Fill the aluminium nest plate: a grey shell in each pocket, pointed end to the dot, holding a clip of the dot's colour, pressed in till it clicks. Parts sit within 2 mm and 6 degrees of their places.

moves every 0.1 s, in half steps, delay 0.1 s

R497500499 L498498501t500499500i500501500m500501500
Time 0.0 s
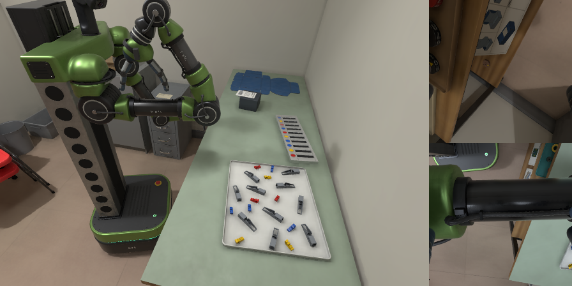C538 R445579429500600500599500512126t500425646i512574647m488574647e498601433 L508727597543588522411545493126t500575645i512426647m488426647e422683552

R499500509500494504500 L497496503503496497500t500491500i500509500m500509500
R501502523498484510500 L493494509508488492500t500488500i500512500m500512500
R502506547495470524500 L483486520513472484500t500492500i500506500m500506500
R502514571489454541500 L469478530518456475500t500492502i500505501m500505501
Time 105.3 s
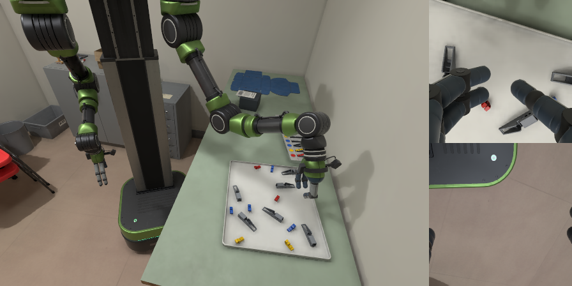C538 R370705446507599487533485407126t500425646i512574647m488574647e347615513 L582641368510599511508510401020t500519645i512482647m488482647e518614437

L463552412
L476548447
L487534475
L494520492
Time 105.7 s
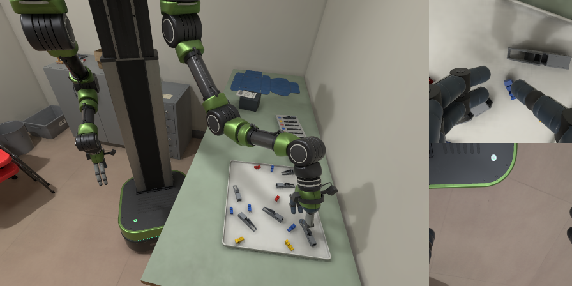C538 R370705446507599487533485407126t500425646i512574647m488574647e347615513 L575649351511599512512511401020t500519645i512482647m488482647e514609429

hold
hold
hold
hold
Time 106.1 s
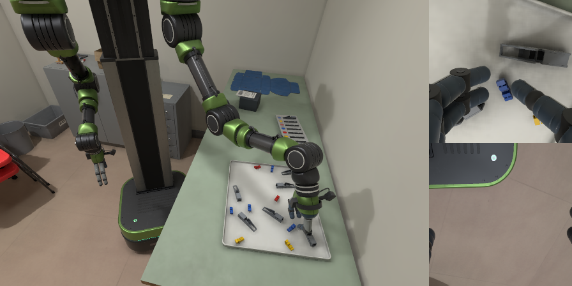C538 R370705446507599487533485407126t500425646i512574647m488574647e347615513 L574652350511599511512510401020t500519645i512482647m488482647e514610429

hold
hold
L500496504
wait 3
L498506501t500498500i500503499m500503499
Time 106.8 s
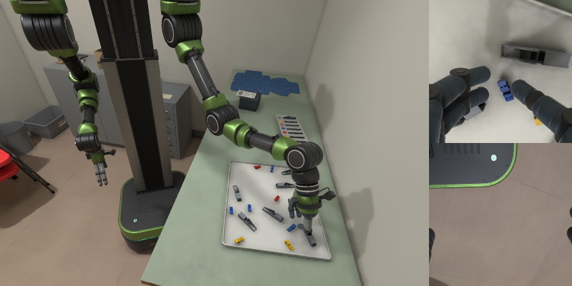C538 R370705446507599487533485407126t500425646i512574647m488574647e347615513 L574652350511599511512510401020t500519645i512482647m488482647e514610429

L498514501500502500500t500497499i500504499
L498522501t500498500i500503500m500503500
L498526501t500498500i500502500m500502500
L498524501t500500501i500500501m500501500
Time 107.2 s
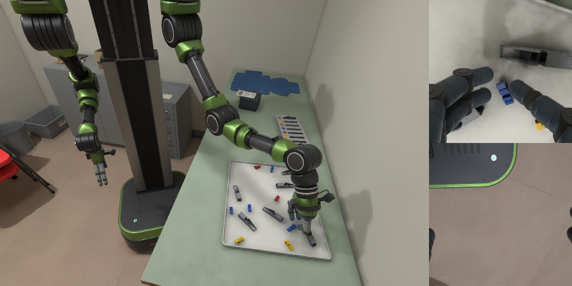C538 R370705446507599487533485407126t500425646i512574647m488574647e347615513 L574655350511599511511510401015t500517645i512485647m488484646e514610429

L498520501i500499500
L499512503
hold
hold
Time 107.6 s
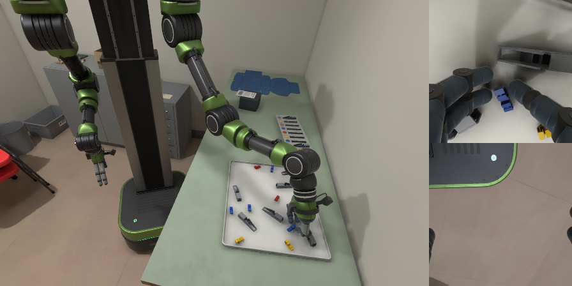C538 R370705446507599487533485407126t500425646i512574647m488574647e347615513 L574658350511599511511510401014t500516646i512484647m488485646e514610429

Lt500496500i500505500m500503500
Lt500495500m500504500
Lt500495500i500505500
L497502503t500495500i500506500m500504500
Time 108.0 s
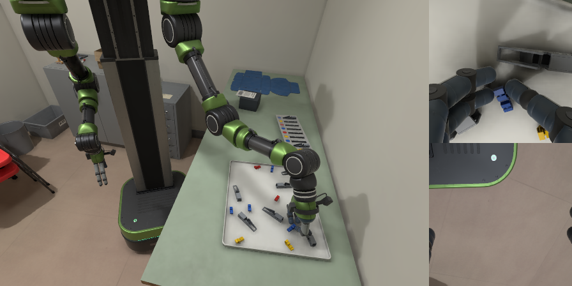C538 R370705446507599487533485407126t500425646i512574647m488574647e347615513 L574658350511599511511510401008t500512645i512488647m488488646e514610429

Lt500495500i500505500m500504500
Lt500501500i500506500m500499500
L499502503t500499499i500501499m500502499
Lt500496498i500502498m500505498
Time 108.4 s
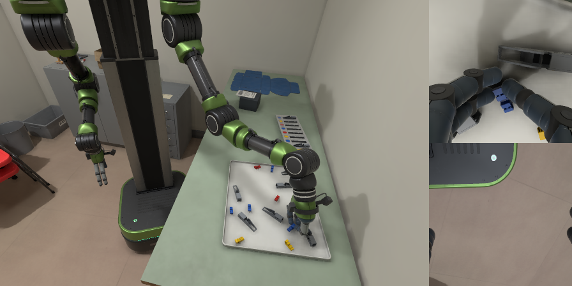C538 R370705446507599487533485407126t500425646i512574647m488574647e347615513 L574658350511599511511510401002t500510645i512494647m488488647e514611430

L499498503t500494498i500503498m500507498
L499482503m500506498
L501462506500502500500
L509434531503506497500m500507497
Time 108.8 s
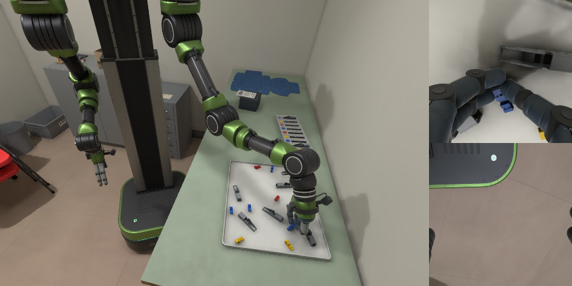C538 R370705446507599487533485407126t500425646i512574647m488574647e347615513 L574657350511599511511510401000t500508645i512496645m488488647e514611430

L518418562506512493500
L529420599508522488500
L536434621511530485500
L541450637513534484500
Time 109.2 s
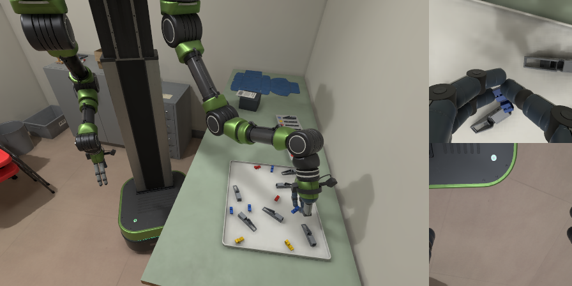C538 R370705446507599487533485407126t500425646i512574647m488574647e347615513 L578644361517598513503512401000t500508645i512497645m488488647e514613433

L543460643514534481500
L545470646514534481500
L545476648513532479500
L544482651511530480500
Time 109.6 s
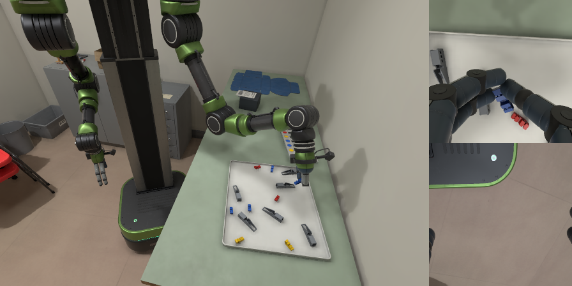C538 R370705446507599487533485407126t500425646i512574647m488574647e347615513 L586638385530594514485520403000t500508645i512497645m488488647e514619444

L544488651511528480500
L544494651510526478500
L544498651508524479500
L544504649508522479500
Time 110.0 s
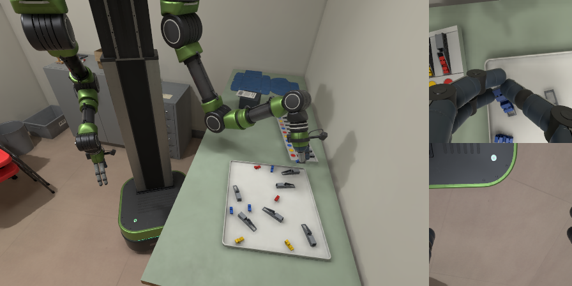C538 R370705446507599487533485407126t500425646i512574647m488574647e347615513 L594636410544589513472528408000t500508645i512497645m488488647e512625456

L545510648508522479500
L545520646508520477500
L543528643506518478500
L538540630505514481500
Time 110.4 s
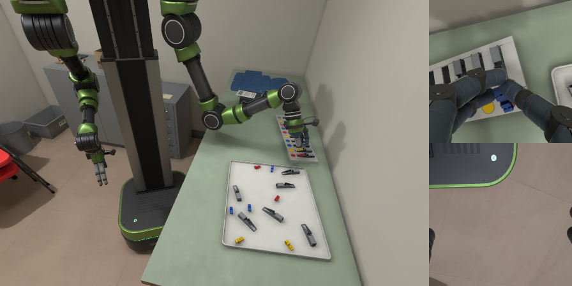C538 R370705446507599487533485407126t500425646i512574647m488574647e347615513 L602638435556582510464535413000t500508645i512497645m488488647e508630468

L532548610504510483500
L521548576
L512542543
L503526518
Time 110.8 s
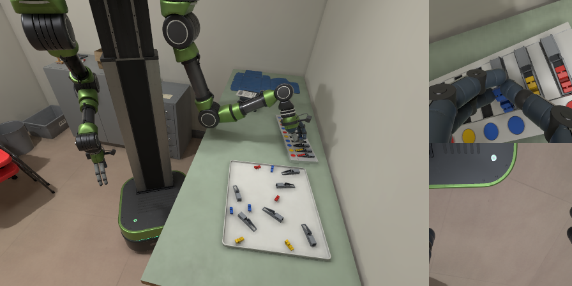C538 R370705446507599487533485407126t500425646i512574647m488574647e347615513 L607646452564577508463539416000t500508645i512497645m488488647e502633476

hold
hold
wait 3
L499498498
hold
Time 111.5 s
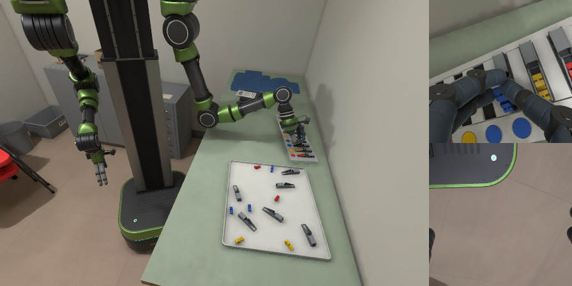C538 R370705446507599487533485407126t500425646i512574647m488574647e347615513 L608648454564576508463540416000t500508645i512497645m488488647e501633477

hold
L497498499
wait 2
L497502497513490495500
L498506494522482491500
L497512493522482491500
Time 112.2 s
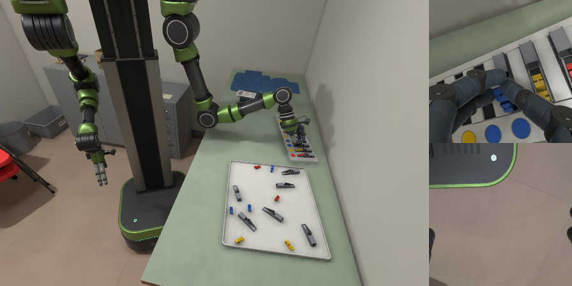C538 R370705446507599487533485407126t500425646i512574647m488574647e347615513 L608649453565575513466543417000t500508645i512497645m488488647e501633477

L496514495
L497514499508494499500
L498512501
L499508498
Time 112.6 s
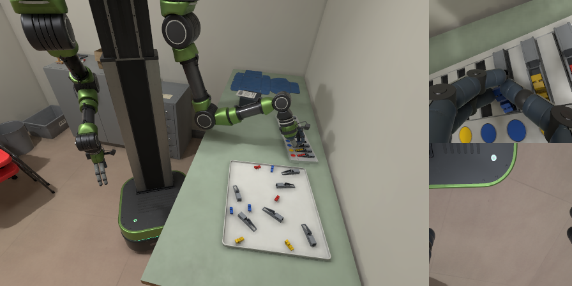C538 R370705446507599487533485407126t500425646i512574647m488574647e347615513 L608651453565572523473551419000t500508645i512497645m488488647e499634475

L498506496
L498502494497502499500m500508497
L498500494494504501500
L498500501483510501500
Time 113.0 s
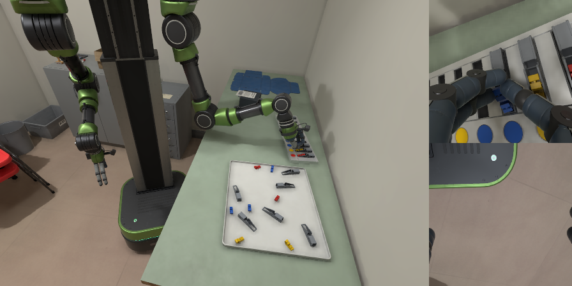C538 R370705446507599487533485407126t500425646i512574647m488574647e347615513 L608652452566572523473551419000t500508645i512497645m488488647e498634475

L499500507475516506500
L502502510473514518500t500498499
L508500508478512531500t500499500i500498501m500506498
L510500504487506542500m500505498
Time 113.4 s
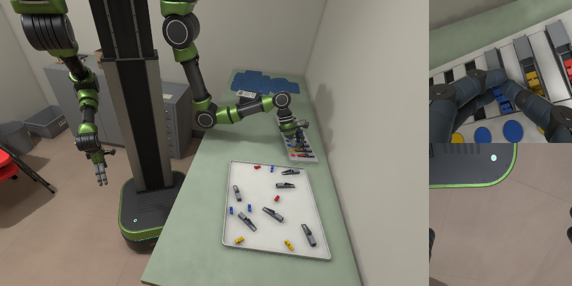C538 R370705446507599487533485407126t500425646i512574647m488574647e347615513 L608653453562578509464538415000t500509645i512497645m488489647e499634477

L510502502495502545500
L505500502499500533500
hold
L498498501501500506500
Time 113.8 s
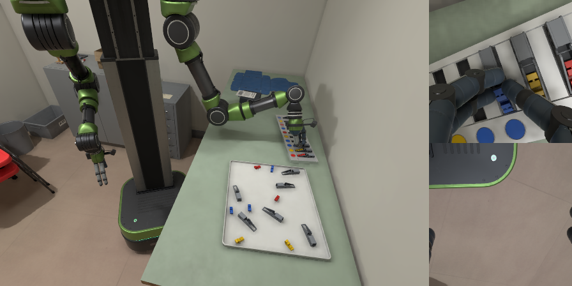C538 R370705446507599487533485407126t500425646i512574647m488574647e347615513 L609653453544590505455526415001t500510646i512495646m488489646e512629477

L498498501
hold
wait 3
L498502501
Lt500496499
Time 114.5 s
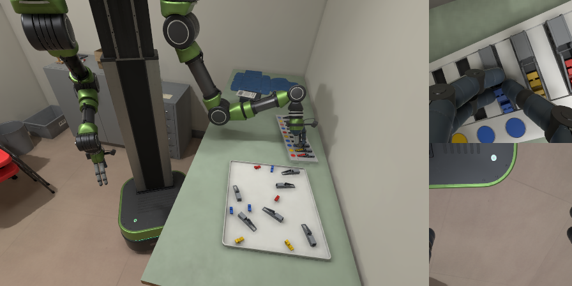C538 R370705446507599487533485407126t500425646i512574647m488574647e347615513 L609653453542591505455526415001t500510646i512495646m488489646e513629476

hold
Lt500496498i500501499
Lt500496498m500505498
L500500500t500495498m500506498
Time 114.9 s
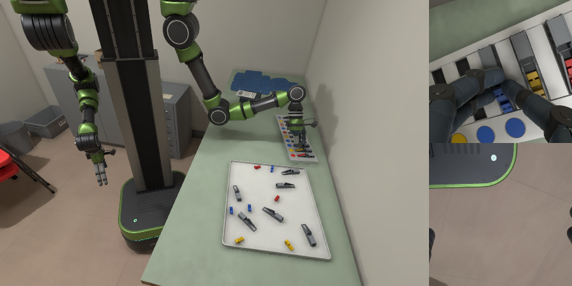C538 R370705446507599487533485407126t500425646i512574647m488574647e347615513 L609654453542590505455526415000t500509646i512495646m488489646e513629476

Li500502499m500507498
Lt500498499i500501500m500503499
Lt500501500i500500501m500501500
Lt500502500i500498500m500498500
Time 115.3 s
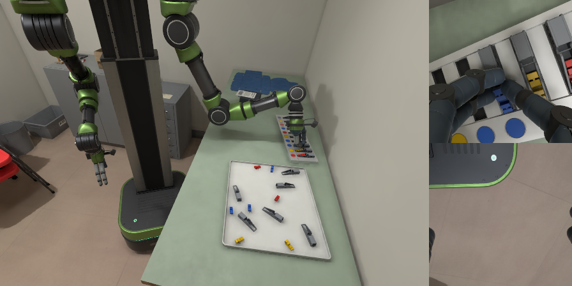C538 R370705446507599487533485407126t500425646i512574647m488574647e347615513 L609654453542591505455526415000t500509645i512496645m488489646e513629476

Lt500503500i500497500m500497500
Lt500504500i500495500m500496500
Lt500505500i500493501m500495500
Lt500504500i500493501
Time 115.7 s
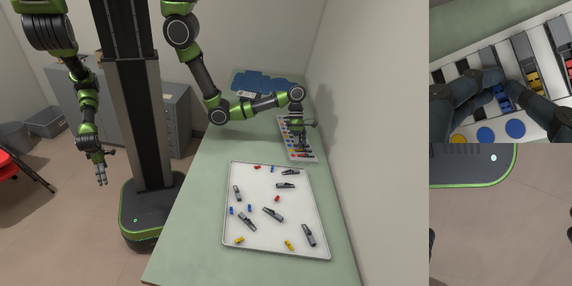C538 R370705446507599487533485407126t500425646i512574647m488574647e347615513 L609654453542591505455526415006t500512645i512493645m488486646e513629476

Lm500499500
L496494502498496501500i500496500m500501500
L496484500495488504500i500498500m500502500
L494480501490478507500
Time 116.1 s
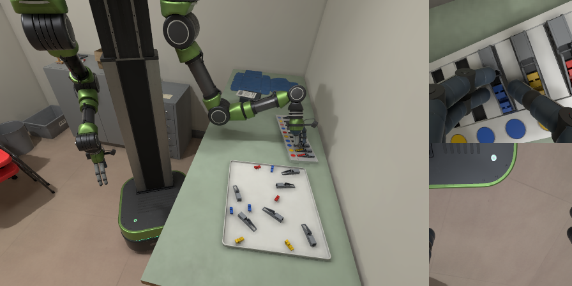C538 R370705446507599487533485407126t500425646i512574647m488574647e347615513 L609654453542591505455525414014t500516645i512486646m488483646e513629476

L491480499485468511500
L487488501479462513500
L487492501478458514500
L486494502478456514500
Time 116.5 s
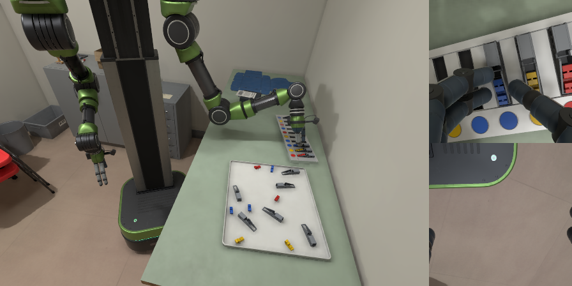C538 R370705446507599487533485407126t500425646i512574647m488574647e347615513 L608651453536593504468516407014t500516645i512485646m488485646e514628477

L486494502478456516500
L488494503483464511500
L494494501490478507500
hold
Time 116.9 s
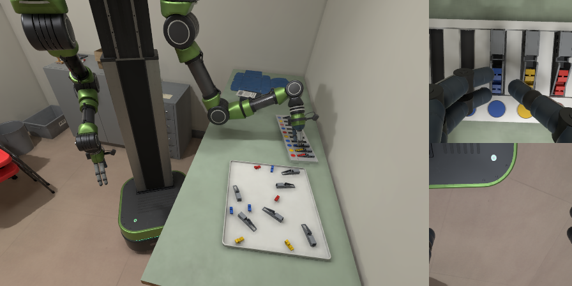C538 R370705446507599487533485407126t500425646i512574647m488574647e347615513 L606650453528596500492503400014t500516645i512485646m488485646e512629478

L497498499
hold
hold
Lt500496500i500504500m500505500
L498500501499502498500
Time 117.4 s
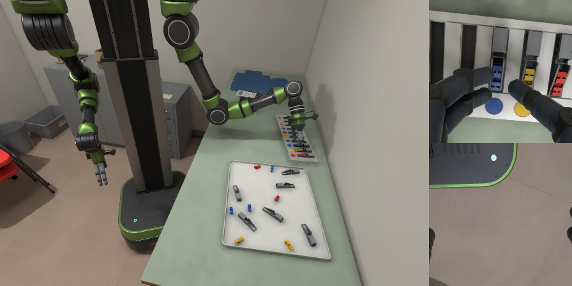C538 R370705446507599487533485407126t500425646i512574647m488574647e347615513 L605650453527596500496501400014t500516645i512485646m488485646e512629478

L498506501t500495500i500504500m500505500
L498512501t500495500i500504500m500505500
L498520501t500495500i500504500m500505500
L498522501t500495500i500504500m500505500
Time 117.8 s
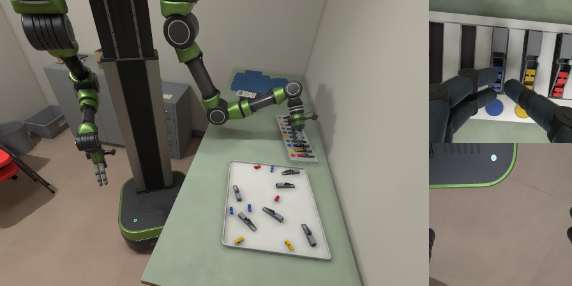C538 R370705446507599487533485407126t500425646i512574647m488574647e347615513 L605651453527596499495500400004t500511645i512490646m488490647e511630479

L498524501t500496500i500504500m500504500
L497524499t500499500i500500501m500501500
L497526499t500496498i500502499m500502499
Lt500494497i500503499m500503499
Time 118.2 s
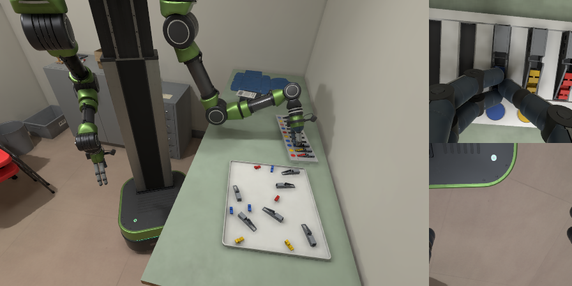C538 R370705446507599486533485407126t500425646i512574647m488574647e347615513 L605654454528596499495500400000t500507646i512495646m488496645e510630479

L501522497
hold
hold
L501502497
L499480494t500500499i500497501m500497501
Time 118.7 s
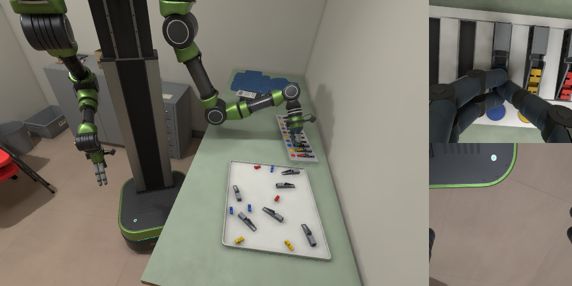C538 R370705446507599486533485407126t500425646i512574647m488574647e347615513 L605654454528596499495500400000t500505645i512497644m488498644e510630479

L492442477500500504500t500508500i500490502m500490502
L479408455501500506500t500513501i500486502m500486502
L458402422502498510500t500512502m500487502
L442420394504496514500t500508501
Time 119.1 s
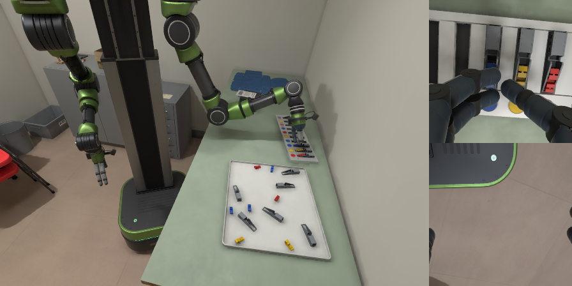C538 R370705446507599487533485407126t500425646i512574647m488574647e347615513 L604647450526597499495500400005t500512645i512489646m488490646e512629477

L433446372503494518500m500496500
L428468361503494518500
L427488359503492518500
L425504358503492518500
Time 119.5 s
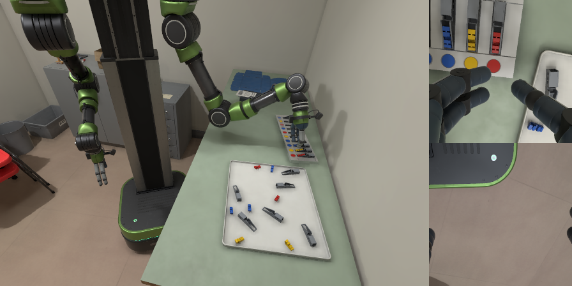C538 R370705446507599487533485407126t500425646i512574647m488574647e347615513 L594636431517598502498502400020t500519646i512482647m488482647e515627469

L425520360502492519500
L430536365502492519500
L439554382501490517500
L449564404501492513500
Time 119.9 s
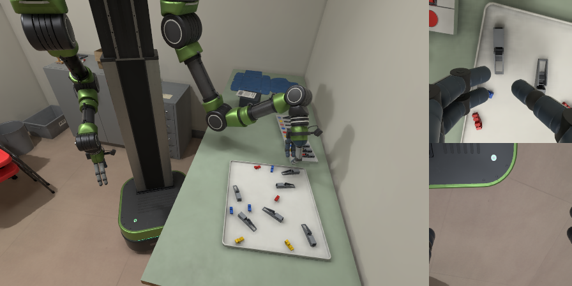C538 R370705446507599487533485407126t500425646i512574647m488574647e347615513 L581639407506600505503504400021t500520646i512482647m488482646e513626459

L465562439499494509500
L480550467
L491530489498500501500
hold
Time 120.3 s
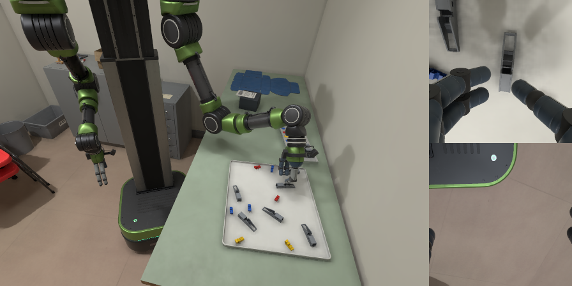C538 R370705446507599487533485407126t500425646i512574647m488574647e347615513 L575649394499600506506506400021t500520646i512482647m488482646e510626455

hold
hold
hold
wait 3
L499496503
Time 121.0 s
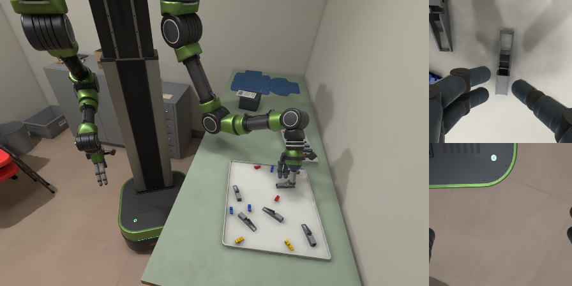C538 R370705446507599487533485407126t500425646i512574647m488574647e347615513 L574651393500600505506505400021t500520646i512482647m488482646e509627456

hold
hold
L498498501
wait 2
L500502500500498500500
L499506498
L499512498
L497516499500498500500
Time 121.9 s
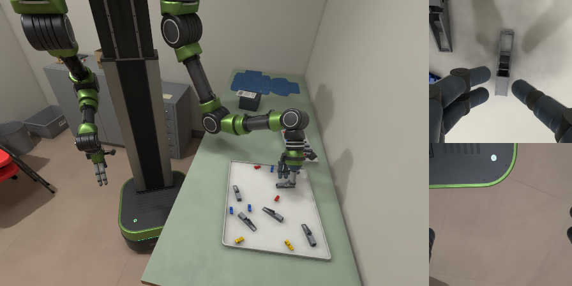C538 R370705446507599487533485407126t500425646i512574647m488574647e347615513 L575652393500600505507505400021t500520646i512482647m488482646e509627456

L498522501
L499524503
L499522503
L498516501
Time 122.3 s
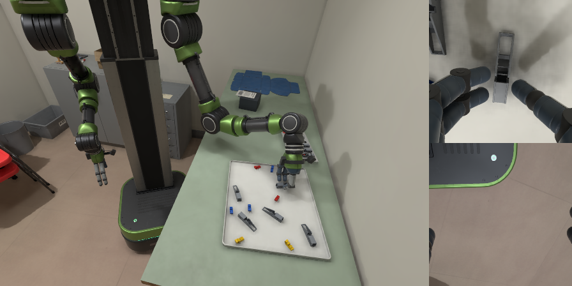C538 R370705446507599487533485407126t500425646i512574647m488574647e347615513 L575656393499600505507505400021t500520646i512482647m488482646e508627456

hold
hold
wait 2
Lt500495500i500505500m500505500
hold
